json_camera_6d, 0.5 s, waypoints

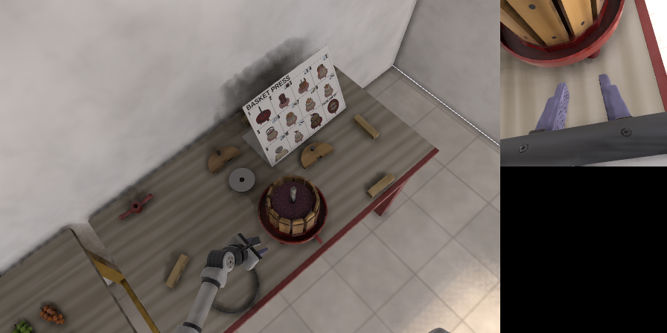R 32 269 1342, 53 -4 85, 65 66 -37, 39. Base. Camera 2147, -8 -44 -90
{"arm": {"position": [0.032, 0.269, 1.342], "rotation": [0.548, -0.747, -0.376, 0.649, 0.664, -0.372], "gripper": 0.039}, "base": [0.000, 0.000, 0.000]}

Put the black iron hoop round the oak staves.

{"arm": {"position": [-0.043, 0.291, 1.353], "rotation": [0.910, -0.382, -0.160, 0.284, 0.857, -0.431], "gripper": 0.039}, "base": [0.000, 0.000, 0.000]}
